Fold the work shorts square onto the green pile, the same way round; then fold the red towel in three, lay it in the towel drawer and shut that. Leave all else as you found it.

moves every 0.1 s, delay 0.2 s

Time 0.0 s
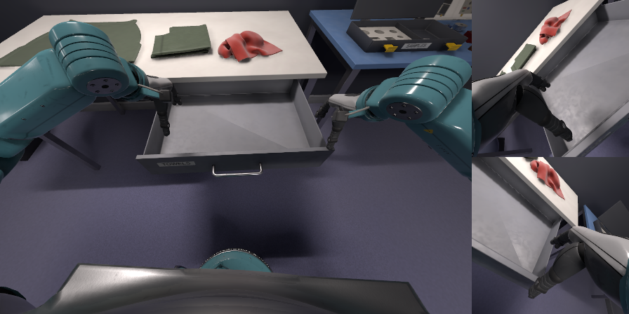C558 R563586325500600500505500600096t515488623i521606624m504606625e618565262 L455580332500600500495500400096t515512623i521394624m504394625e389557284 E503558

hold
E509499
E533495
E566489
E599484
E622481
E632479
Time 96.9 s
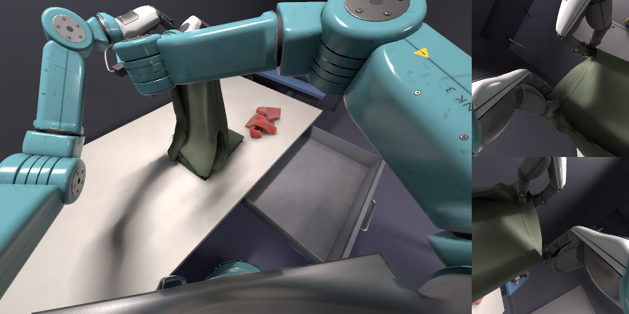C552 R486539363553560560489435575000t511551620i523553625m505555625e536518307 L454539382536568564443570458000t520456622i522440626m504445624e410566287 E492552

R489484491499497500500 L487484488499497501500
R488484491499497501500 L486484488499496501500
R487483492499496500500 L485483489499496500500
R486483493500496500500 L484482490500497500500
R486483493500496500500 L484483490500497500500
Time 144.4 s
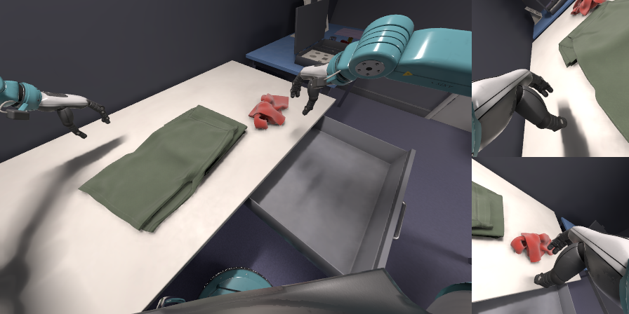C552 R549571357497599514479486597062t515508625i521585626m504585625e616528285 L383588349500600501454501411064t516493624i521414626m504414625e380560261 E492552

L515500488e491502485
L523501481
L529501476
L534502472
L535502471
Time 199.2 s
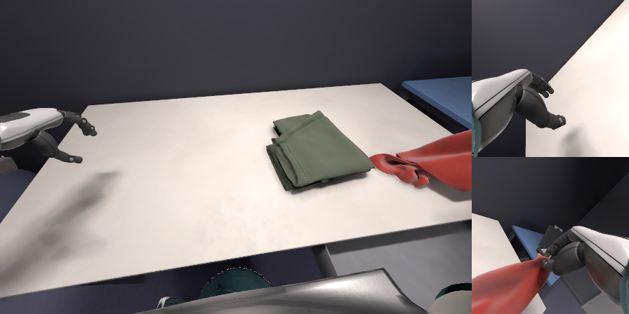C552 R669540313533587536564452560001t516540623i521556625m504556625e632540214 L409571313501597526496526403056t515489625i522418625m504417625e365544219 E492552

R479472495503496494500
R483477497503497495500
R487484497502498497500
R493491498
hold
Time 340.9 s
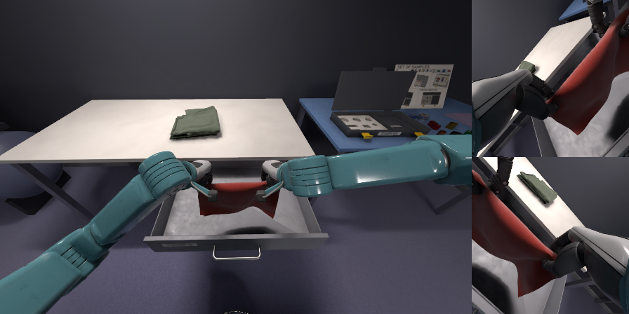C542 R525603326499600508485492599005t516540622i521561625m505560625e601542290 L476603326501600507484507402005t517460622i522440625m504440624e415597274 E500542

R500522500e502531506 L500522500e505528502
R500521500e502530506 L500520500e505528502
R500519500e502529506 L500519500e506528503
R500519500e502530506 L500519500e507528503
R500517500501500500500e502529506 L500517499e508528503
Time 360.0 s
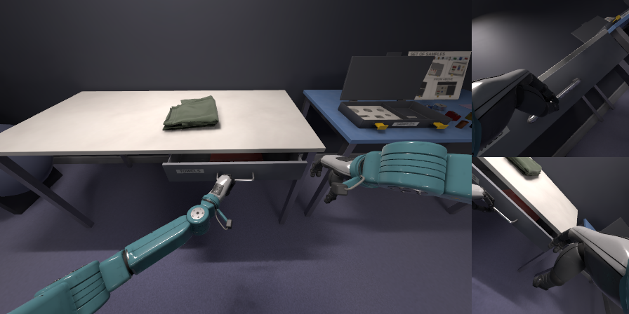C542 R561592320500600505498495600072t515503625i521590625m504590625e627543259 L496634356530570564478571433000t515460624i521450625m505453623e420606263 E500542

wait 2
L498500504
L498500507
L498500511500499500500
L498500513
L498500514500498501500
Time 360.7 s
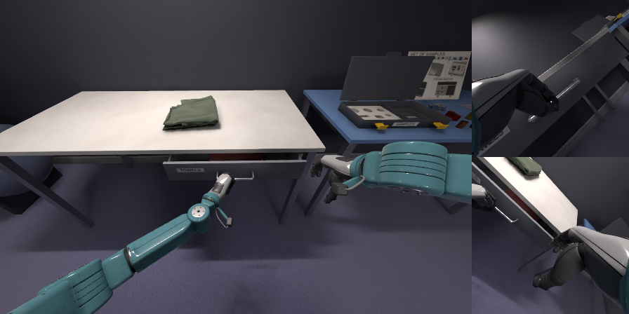C542 R561592320500600505498495600072t515503625i521590625m504590625e627543259 L496634357530570564478571433000t515460624i521450625m505454623e421605264 E500542

L499500515
L499500516t500497499i500502499
L498500516500499500500
L498500515
L498500514
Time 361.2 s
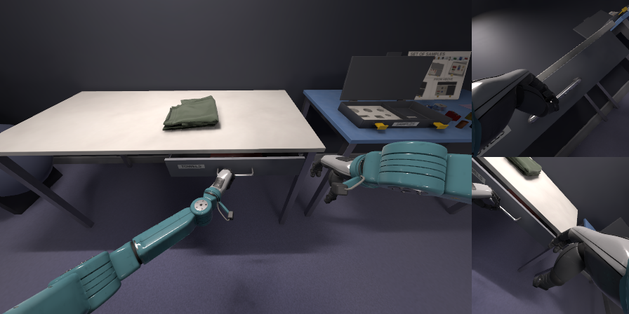C542 R561592320500600505498495600072t515503625i521590625m504590625e627543259 L496634364529570565478571433000t515460624i521450625m505454623e425604267 E500542

L498500512500499501500t500496499i500503499
L498500509
L499500506
hold
hold
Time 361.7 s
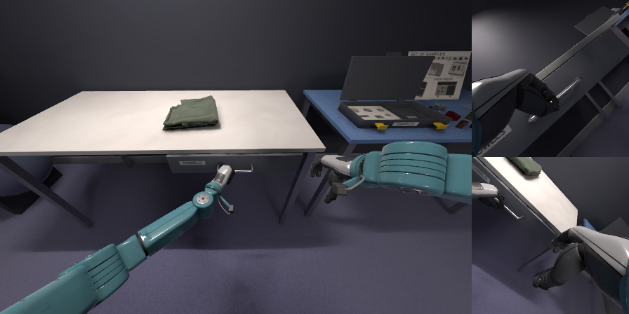C542 R561592320500600505498495600072t515503625i521590625m504590625e627543259 L496634368527571565479571432000t515460624i522450625m505454623e427603270 E500542

hold
L499500504
L499500507
hold
hold
L499500502
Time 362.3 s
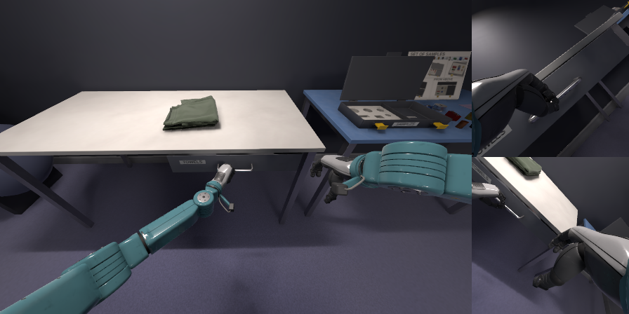C542 R561592320500600505498495600072t515503625i521590625m504590625e627543259 L496634370527571565479571432000t515460624i522450625m505454623e428602271 E500542

hold
hold
L499500505
L499500507
L499500507
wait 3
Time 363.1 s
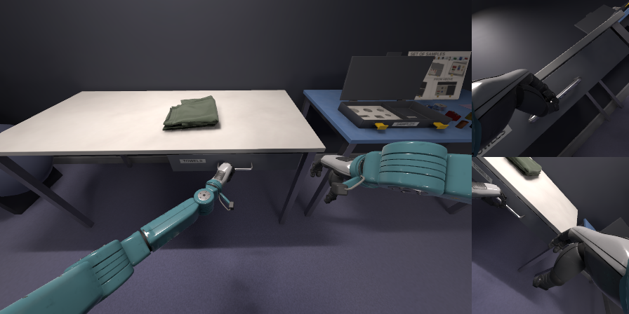C542 R561592320500600505498495600072t515503625i521590625m504590625e627543259 L496634372527571565479571432000t515460624i522450625m505454623e429602272 E500542

L499500505
L499500507
hold
L498501504
Lt500496499
hold
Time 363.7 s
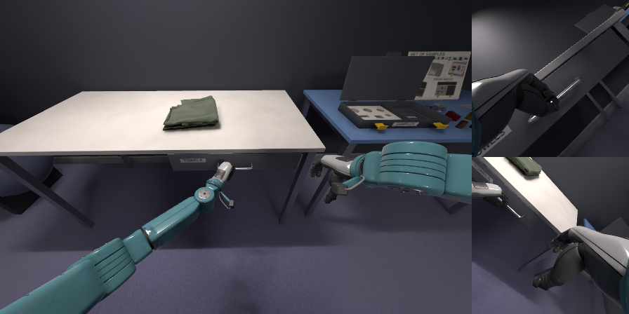C542 R561592320500600505498495600072t515503625i521590625m504590625e627543259 L496634373527571565479571433000t515460624i522450625m505456622e430601272 E500542

hold
L498501505t500496499
L498501506
L498501506
hold
Lm499494504
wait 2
L497501501t500497499i499501500m499493504
L497501496t500498499i500498500m499491504
L498501490t500503499i500493500m499487503
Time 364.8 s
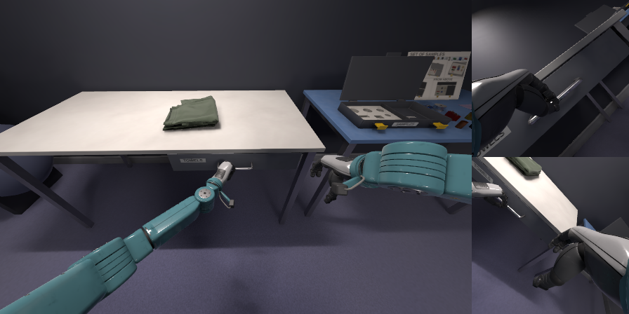C542 R561592320500600505498495600072t515503625i521590625m504590625e627543259 L496634373527571565478571433000t515461625i521451625m505457621e430601273 E500542

L499500484499501499500t500502500i500496500m499491503
L500500480t500507500i500492500m500489501
L499500479499502500500t500504500i500496500m500495500
L499500478t500507500i500492500m501492500
L498499478499501500500t500502500i500497500m501498500
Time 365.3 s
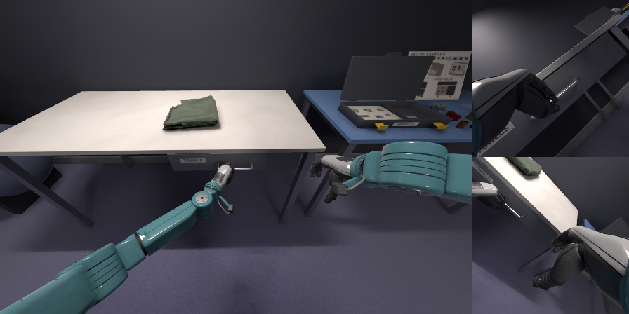C542 R561592320500600505498495600072t515503625i521590625m504590625e627543259 L495634366528571564479570432007t515465624i521443625m504442625e424603268 E500542

L499499478498502500500t500507500i500493500m500494500
L499499479498502500500t500503500i500497500m500497500
L498498480497502500500t500507500i500493500m500493500
L497498480497502500500t500503500i500497500m500497500
L496497480497503500500t500507500i500493500m500494500
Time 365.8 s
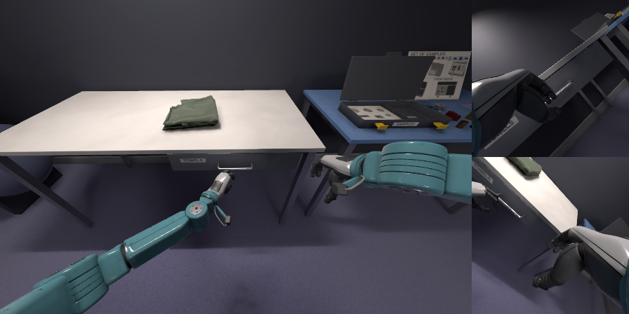C542 R561592320500600505498495600072t515503625i521590625m504590625e627543259 L494634354530573562476568431021t515471624i521435625m504435625e416603264 E500542

L496497479496503500500t500503500i500497500m500498500
L496495480496503500500t500507500i500493500m500493500
L495494481497502500500t500503500i500498500m500497500e485496493
L494494481497502500500t500507500i500494500m500493500e485496493
L494494480496502500500t500503500i500498500m500498500e484494494
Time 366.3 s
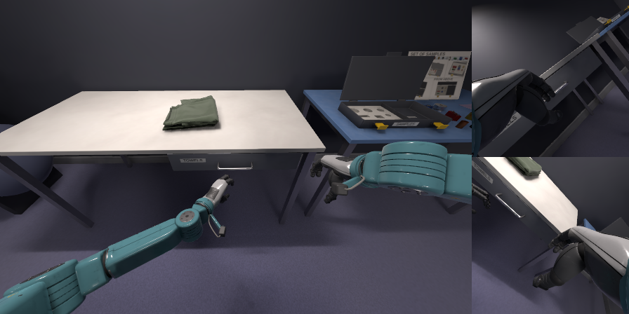C542 R561592320500600505498495600072t515503625i521590625m504590625e627543259 L492632343533577555473564428037t515479624i521427625m504427625e407601261 E500542

L494493480496503500500t500507500i500493500m500494500
L493493481497503500500t500502500i500498500m500498500
L492493481497503500500t500507500i500493500m500493500
L492492481496502500500t500502500i500498500m500498500
L491491481496502500500t500507500i500493500m500493500
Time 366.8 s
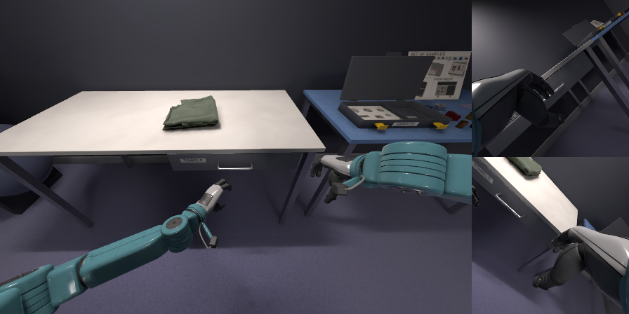C542 R561592320500600505498495600072t515503625i521590625m504590625e627543259 L489629334535579550470560426050t515485624i521421625m504421625e400598259 E500542

L491491482497503500500t501502500i500498500m500498500
L491491483497503501500t501507500i500494500m500493500
L492492485497502501500t500502500i500499500m500499500
L493493488497501500500t500506500i500495500m500495500
L495495491498501500500
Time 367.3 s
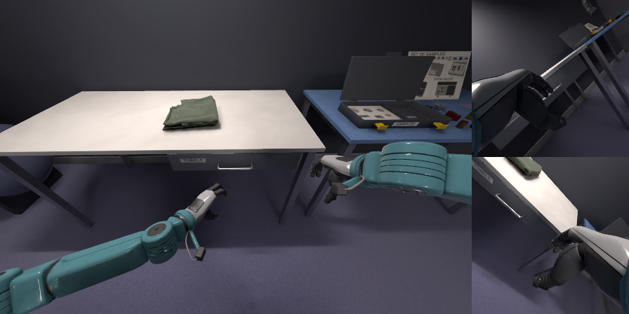C542 R561592320500600505498495600072t515503625i521590625m504590625e627543259 L485624323536583543466555424065t515493624i522413625m504413625e390591256 E500542

L497497495499501500500t500503500
hold
hold
hold
hold
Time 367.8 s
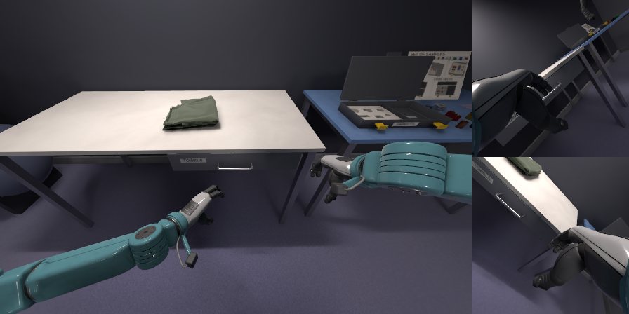C542 R561592320500600505498495600072t515503625i521590625m504590625e627543259 L483622320537584541465553423072t515497624i522410625m504410625e388590255 E500542

hold
hold
hold
hold
hold
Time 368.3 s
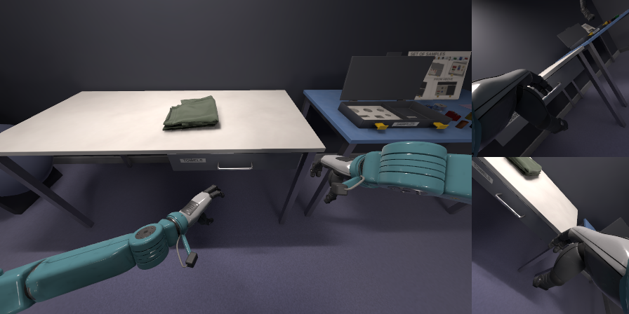C542 R561592320500600505498495600072t515503625i521590625m504590625e627543259 L483622320537584541465553423072t515497624i522410625m504410625e388590255 E500542

hold
hold
hold
hold
hold
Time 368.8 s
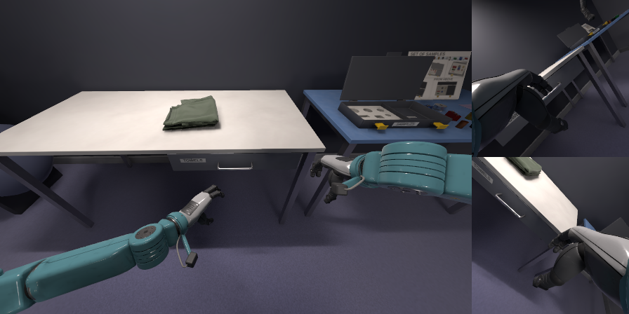C542 R561592320500600505498495600072t515503625i521590625m504590625e627543259 L483622320537584541465553423072t515497624i522410625m504410625e388590255 E500542

done
